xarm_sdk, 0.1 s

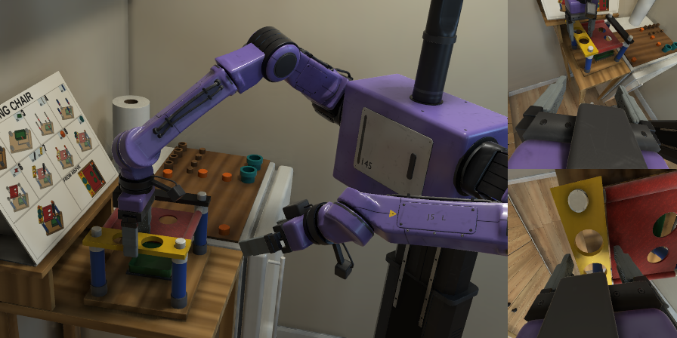R 606 -218 1023, 0 0 -100, -67 -74 0, 78. L 474 46 1139, 20 -79 -57, -97 -24 0, 94. Base. Camera 1059 785 1735, -53 -72 -44, -82 56 7
right.set_servo_cartesian([606.4, -218.3, 1022.5, 179.9, 0.1, -42.1])
right.set_gripper_position(701)
left.set_servo_cartesian([473.9, 45.8, 1139.4, 179.9, -54.9, -76.0])
left.set_gripper_position(850)
base.move(0.0, 0.0, 0.0)

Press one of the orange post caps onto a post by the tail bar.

right.set_servo_cartesian([605.6, -217.7, 1030.4, 179.9, 0.0, -42.1])
left.set_servo_cartesian([474.0, 45.5, 1139.4, 179.9, -54.9, -76.0])
